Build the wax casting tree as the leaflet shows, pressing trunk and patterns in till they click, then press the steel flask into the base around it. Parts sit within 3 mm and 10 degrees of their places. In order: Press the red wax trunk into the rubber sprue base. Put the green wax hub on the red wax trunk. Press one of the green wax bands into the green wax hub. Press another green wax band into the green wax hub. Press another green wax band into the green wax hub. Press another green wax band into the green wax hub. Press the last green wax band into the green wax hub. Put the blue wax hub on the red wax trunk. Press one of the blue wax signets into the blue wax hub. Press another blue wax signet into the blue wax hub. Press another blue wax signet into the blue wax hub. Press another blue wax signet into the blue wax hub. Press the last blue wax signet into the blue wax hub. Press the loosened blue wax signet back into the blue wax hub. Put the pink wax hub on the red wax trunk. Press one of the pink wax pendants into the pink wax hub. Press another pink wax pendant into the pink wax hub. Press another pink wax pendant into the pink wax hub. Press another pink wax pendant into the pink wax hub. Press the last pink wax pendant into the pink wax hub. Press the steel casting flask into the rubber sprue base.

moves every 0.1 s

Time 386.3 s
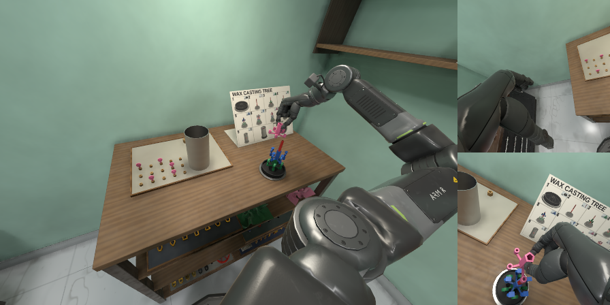C540 R557573378478597489455500589003t516533624i516558625m507545563r490543556l478542551e615553295 L431507269500600499575499434096t515512623i521394624m504394625r487393622l472396602e409500200 E451537

R520509492
R508513496
R501510498
hold
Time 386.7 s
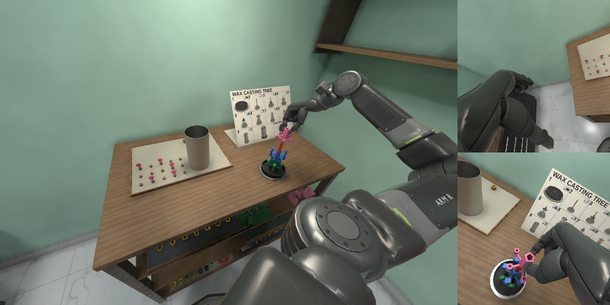C540 R564576376479597487450500587003t516533624i516558625m507545563r490543556l478542551e616554292 L431507269500600499575500434096t515512623i521394624m504394625r487393622l472396602e409500199 E451537

R500500498500500500500
hold
hold
R500501498501501501500
R499503498502501501500
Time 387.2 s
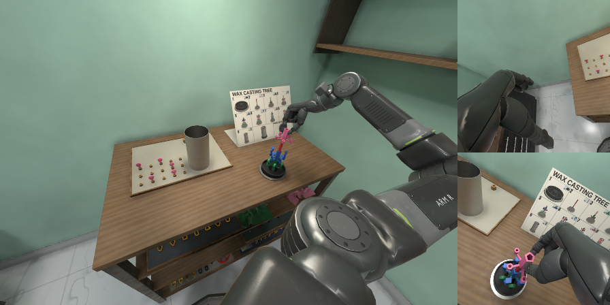C540 R564577375478597488450500587003t516533624i516558625m507545563r490543556l478542551e616554292 L431507269500600499575500434096t515512623i521394624m504394625r487393622l472396602e409500199 E451537

R500505498t503516494
R500508498
R500516498
R500522498
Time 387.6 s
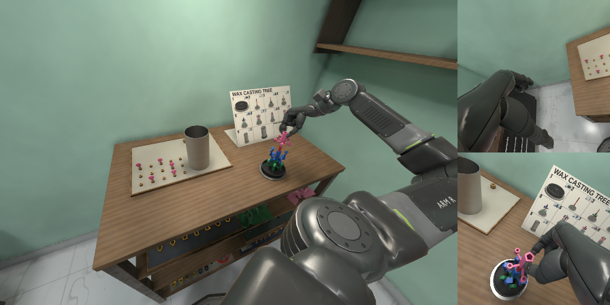C540 R564582375478597489451499587003t517534624i516559625m507545563r490543556l478542551e617555290 L431507269500600499575500434096t515512623i521394624m504394625r487393622l472396602e409500199 E451537

R500525499
R501525499
R500522498
R500516498
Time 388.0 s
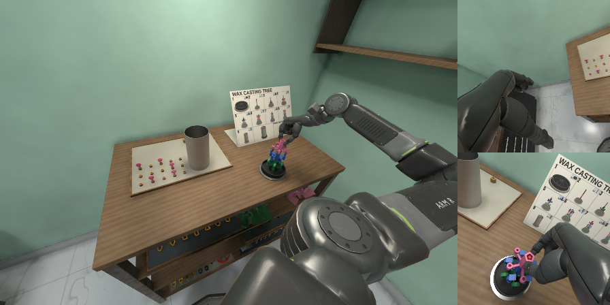C540 R564591375478597489451499587003t516534624i516559625m507545563r490543556l478542551e618556288 L431507269500600499575500434096t515512623i521394624m504394625r487393622l472396602e409500199 E451537

R500508498
hold
R500499498
hold
R500499499
hold
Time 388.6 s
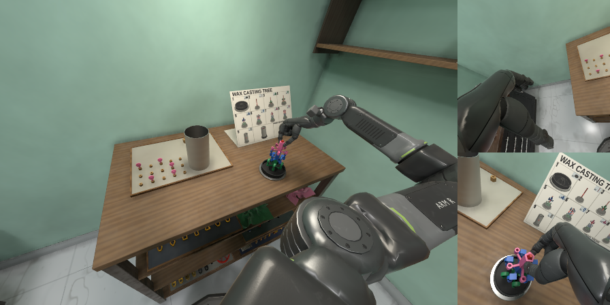C540 R564592375478597489451499587003t516534624i516559625m507545563r490543556l478542551e618557288 L431507269500600499575500434096t515512623i521394624m504394625r487393622l472396602e409500199 E451537

hold
Rt501508498i501492497
Rt499500500i500499500
Rt500499500i500501500
R500499498t500499500i500501500
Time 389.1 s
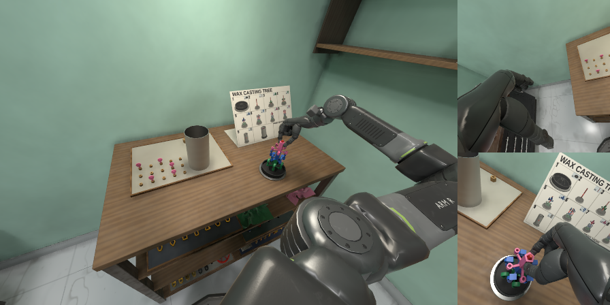C540 R564592376478597489451499587006t516531624i516560626m507545563r490543556l478542551e618557288 L431507269500600499575500434096t515512623i521394624m504394625r487393622l472396602e409500199 E451537

Rt501499500i500502500
Rt501498500i500502500
Rt500492500i499509500m500499504r500499504l500499501
Rt499493500i499508500l501498505
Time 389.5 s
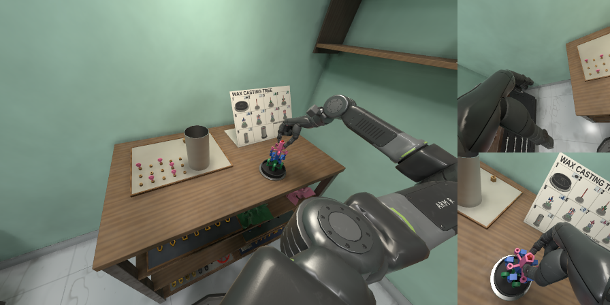C540 R564592375478597489451499587011t517529624i516564626m507544563r490543557l478541551e618556288 L431507269500600499575500434096t515512623i521394624m504394625r487393622l472396602e409500199 E451537

Rt499496500m499499508r500498507l500499504
Rt499499500m499499507r500500504l500499503
R501495499m500500506r500500503l500500502
R503486500m500500502r500500502
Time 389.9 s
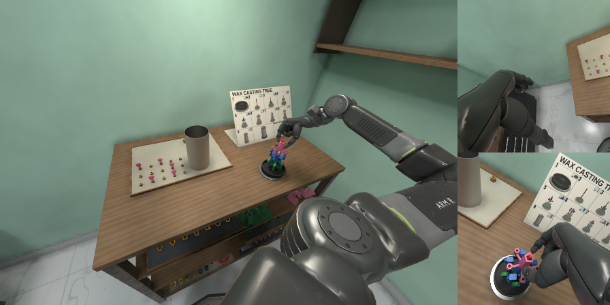C540 R564591375478597489451499587017t515524624i515570626m506543573r490542563l478540556e618556288 L431507269500600499575500434096t515512623i521394624m504394625r487393622l472396602e409500199 E451537

R504479501m500501502l500500502
R502477499500498500500r500500502
R491479495501495499500r500499501l500500502
R476483488501491498500r500499501
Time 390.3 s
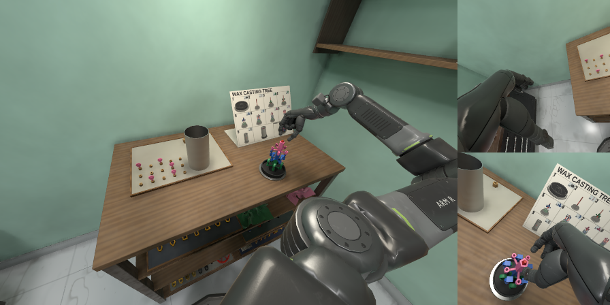C540 R563582375479597489447498585018t515524624i515570626m506544574r490541565l478540559e617555290 L431507269500600499575500434096t515512623i521394624m504394625r487393622l472396602e409500199 E451537

R461488481502487497500r500499501l501500501e495500515
R452491477502484497500
R447494475503482497500
R445498475502481497500
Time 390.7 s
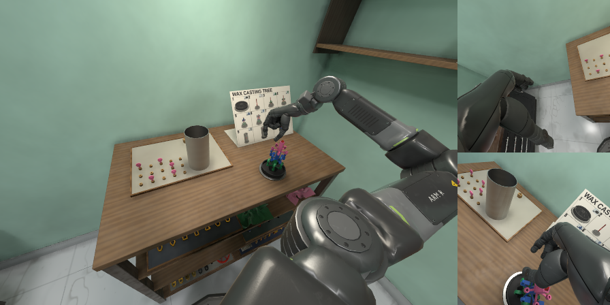C540 R544579367486598488430499571018t515524624i515570626m506544574r490540566l479540559e615555295 L431507269500600499575500434096t515512623i521394624m504394625r487393622l472396602e409500199 E451537

R445501475502482497500
R445504476503482498500
R445506477503482498500
R445509479503482499500
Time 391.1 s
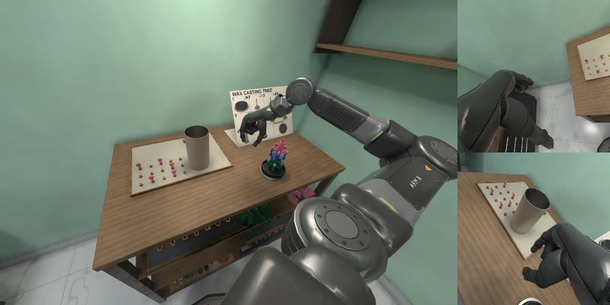C540 R523581358493599489415500552018t515524624i515570626m506544574r490540566l479540559e610554306 L431507269500600499575500434096t515512623i521394624m504394625r487393622l472396602e409500199 E451537

R445511480503482499500
R444514481504482499500
R444515483504482499500
R445516486504482499500
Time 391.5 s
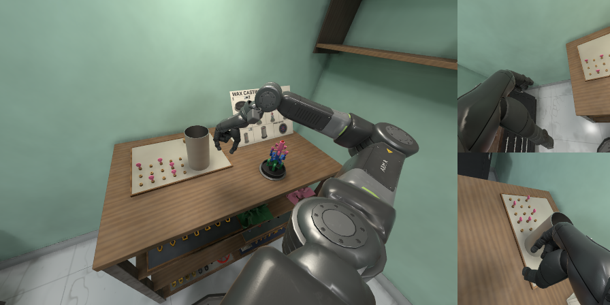C540 R501587352497600492405500530018t515524624i515570626m506544574r490540566l479540559e600554320 L431507269500600499575500434096t515512623i521394624m504394625r487393622l472396602e409500199 E451537

R445517488504482499500
R445519489504482499500
R445520491505482500500
R445521493505482500500e446510532
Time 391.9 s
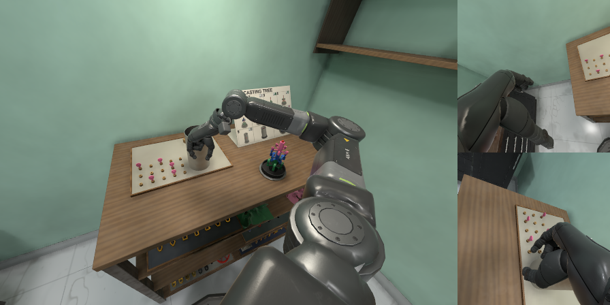C540 R480594349500600498400500505018t515524624i515570626m506544574r490540566l479540559e583558335 L431507269500600499575500434096t515512623i521394624m504394625r487393622l472396602e409500199 E451537

R445521495505482501500e444509528
R445521496504482501500
R446521497504483501500
R446520498505483501500
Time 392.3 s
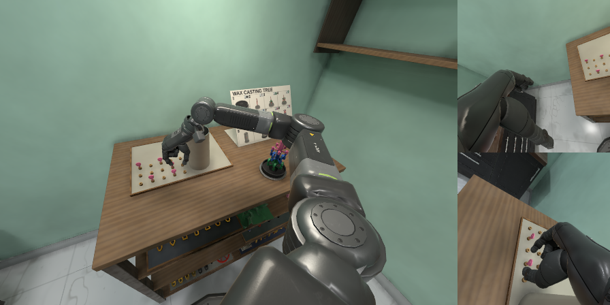C540 R461601348500600502401500484018t515524624i515570626m506544574r490540566l479540559e562561344 L431506269500600499575500434096t515512623i521394624m504394625r487393622l472396602e410500199 E451537

R446521499505482501500
R446521500504482501500
R449520500504485502500
R456518500503490502500
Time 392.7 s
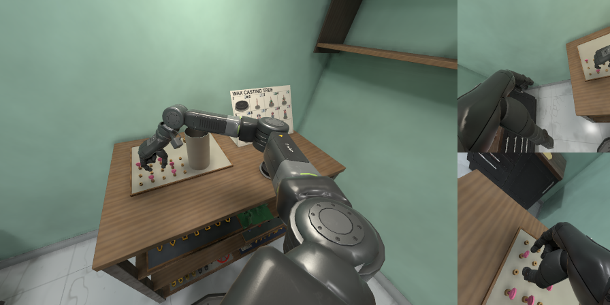C540 R438610349497600507408500460018t515524624i515570626m506544574r490540566l479540559e540566347 L431506269500600499575500434096t515512623i521394624m504394625r487393622l472396602e410500199 E451537

R469515500502495501500
R484515500
R495512499
hold
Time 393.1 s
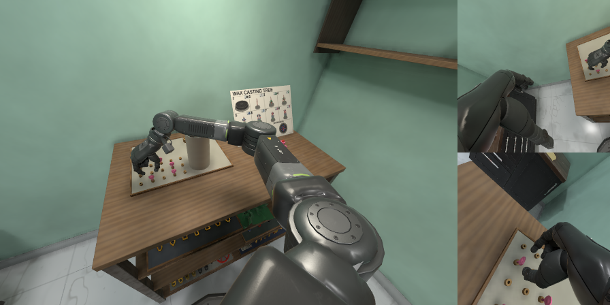C540 R432616349497600508410501457018t515524624i515570626m506544574r490540566l479540559e531570346 L431506269500600499575500434096t515512623i521394624m504394625r487393622l472396602e410500199 E451537

R501501499500500501500
hold
hold
R500506498
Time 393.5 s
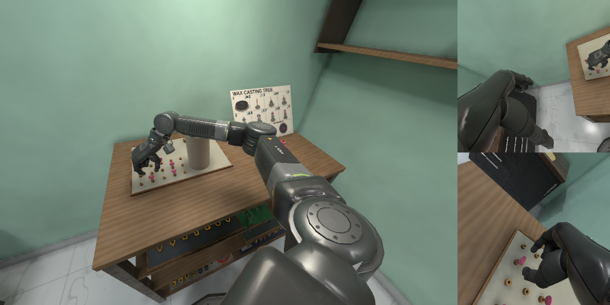C540 R432616349496600508410500457018t515524624i515570626m506544574r490540566l479540559e531570346 L431506269500600499575500434096t515512623i521394624m504394625r487393622l472396602e410500199 E451537

R499513497
R499517497e494505498
R500515498
R500509498
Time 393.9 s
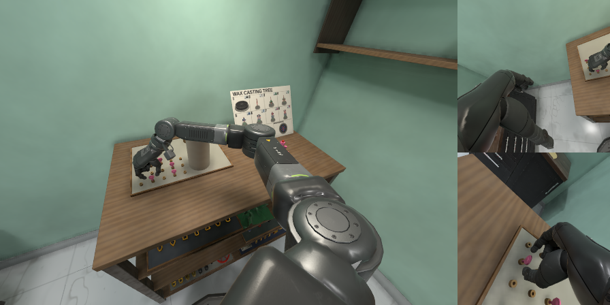C540 R431622349496600508410500457018t515524624i515570626m506544574r490540566l479540559e531572346 L431507269500600499575500434096t515512623i521394624m504394625r487393622l472396602e410500199 E451537

R501504498
hold
Rt500502500i500496499
Rt500508500i500494499
Rt500510500i500493500
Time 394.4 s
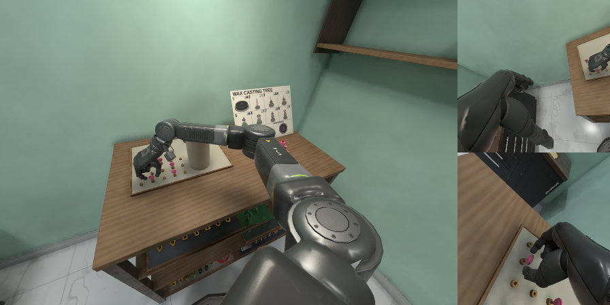C540 R431623349496600508410500457013t515527624i515567625m506544574r490540566l479540559e531572346 L431507269500600499575500434096t515512623i521394624m504394625r487393622l472396602e410500199 E451537

Rt500504500i500496500
Rt500503500i500496500
Rt500502499i500497499
Rt501507498i501494498m500500498r500500498l500500498
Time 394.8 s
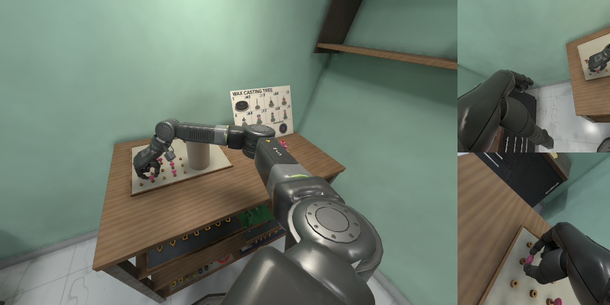C540 R431623349496600508410500457007t515531624i515563625m506544574r490540566l479540559e531572346 L431507269500600499575500434096t515512623i521394624m504394625r487393622l472396602e410500199 E451537

Rt501510497i502491497m500500497r500500497
R500499498i501492498m500500497r500500497l501500497
R500492498i501492498m500500497r500500497
R500485498m500500497r500500497l501501498
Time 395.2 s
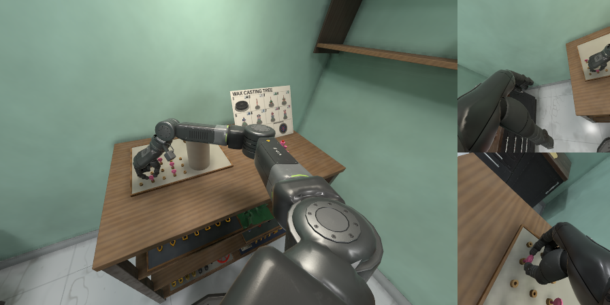C540 R431622349496600508410500457006t515533624i516563625m506544571r490540563l479540557e531572346 L431507269500600499575500434096t515512623i521394624m504394625r487393622l472396602e410500199 E451537

R500480498i501491498m500500497r500500497l500500498
R501482498m500500497r500500497l500500498
R500488499
Rm500500497r500501497l500501498
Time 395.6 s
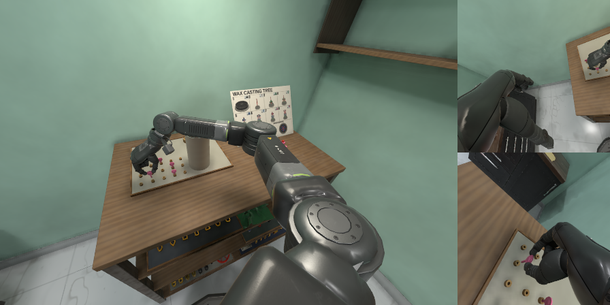C540 R431616349496600508410500457006t515533624i515562625m506544567r490540560l479540554e531569346 L431507269500600499575500434096t515512623i521394624m504394625r487393622l472396602e410500199 E451537

hold
R501499498m500500497l500501498
Rm500501498r499501499
hold
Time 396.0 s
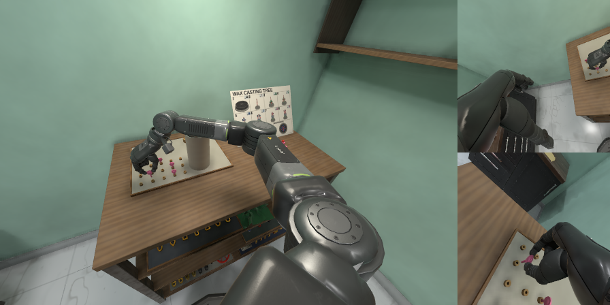C540 R431615349496600508410500457006t515532624i515562625m507544564r490541557l478541552e531569346 L431507269500600499575500434096t515512623i521394624m504394625r487393622l472396602e410500199 E451537

R501497498
R504492498m500500499r500502499l500501499
R514488498500499500500
R528488498500497500500
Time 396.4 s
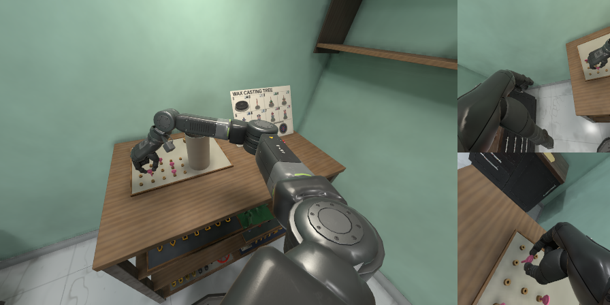C540 R433613349496600508410500457006t515532624i515562625m507545563r490543556l478542551e533568346 L431507269500600499575499434096t515512623i521394624m504394625r487393622l472396602e410500199 E451537

R543491498500495500500
R553493499500494501500
R557492500500493501500e546493497
R559492501499493500500
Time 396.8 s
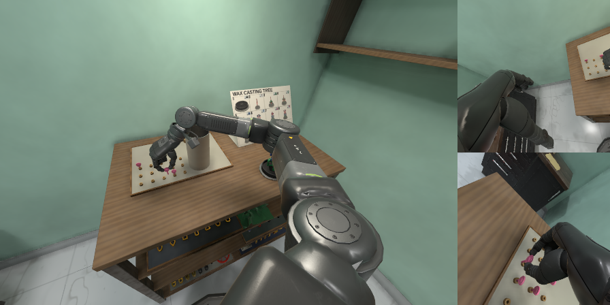C540 R452610349494600508413499450006t515532624i515562625m507545562r490543556l478542551e551567346 L431507269500600499575499434096t515512623i521394624m504394625r487393622l472396602e410500199 E451537

R559491502499493500500
R559491504499493500500
R558490506499493500500
R558489508499493499500
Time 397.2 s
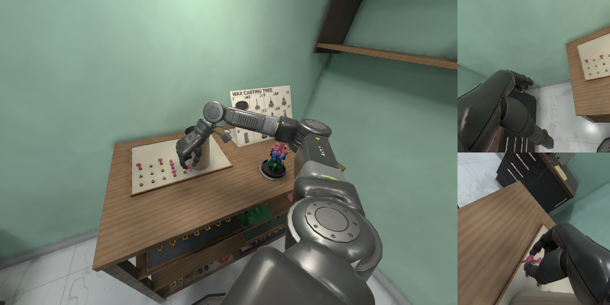C540 R471606350493600507417498444006t515533624i515562625m507545562r490543556l478542551e570563341 L431507269500600499575500434096t515512623i521394624m504394625r487393622l472396602e410500199 E451537

R558488509499493499500
R557486510499493500500
R557486512499494500500
R556484514499494500500
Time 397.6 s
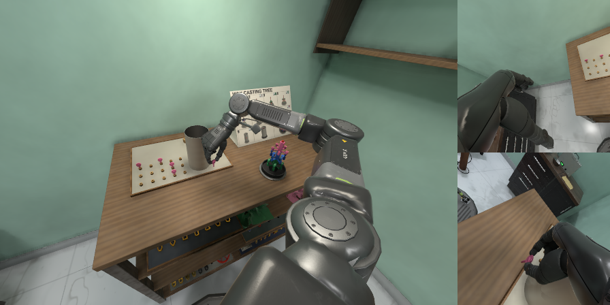C540 R496601355492600505423497436006t515533624i515562625m507545562r490543556l478542551e584559334 L431507269500600499575500434096t515512623i521394624m504394625r487393622l472396602e410500199 E451537

R556483516499493500500
R554482516500493500500
R553482518500493500500
R553481519499493499500
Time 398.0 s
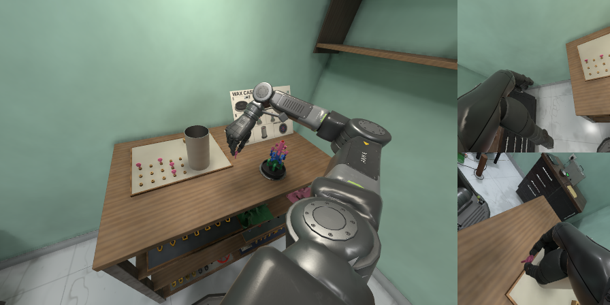C540 R517594362491600504429497429006t515533624i515562625m507545562r490543556l478542551e593555327 L431507269500600499575500434096t515512623i521394624m504394625r487393622l472396602e409500199 E451537

R552481520499493499500
R552481520499494499500
R553483519500495500500
R553484518
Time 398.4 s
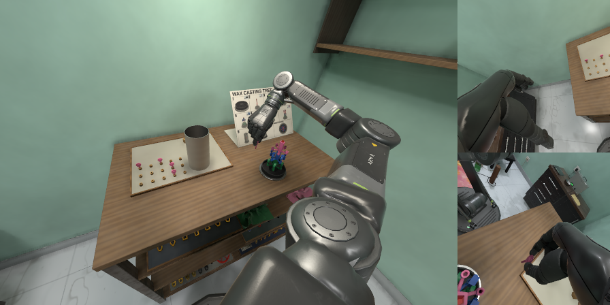C540 R538587370491600502436496424006t515533624i515562625m507545562r490543556l478542551e595554325 L431507269500600499575500434096t515512623i521394624m504394625r487393622l472396602e409500199 E451537

R546489515500499499500
R534495510
R524500505
R518502503
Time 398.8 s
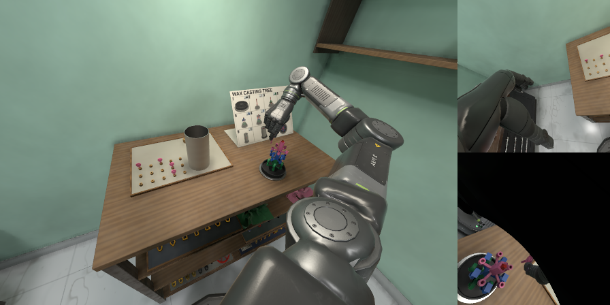C540 R552584374491600502436496423006t515533624i515562625m507545562r490543556l478542550e595554325 L431507269500600499575500434096t515512623i521394624m504394625r487393622l472396602e409500199 E451537

R513506502e496498502
R506512500e498497501
R502511499e497497502
Re496501504
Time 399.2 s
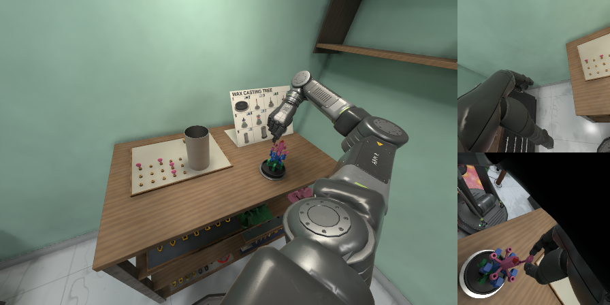C540 R556587375492600502436496423006t515533624i515562625m507545562r490543556l478542550e596552324 L431507269500600499575500434096t515512623i521394624m504394625r487393622l472396602e409500199 E451537

R500501498
R500500498
hold
R500500498
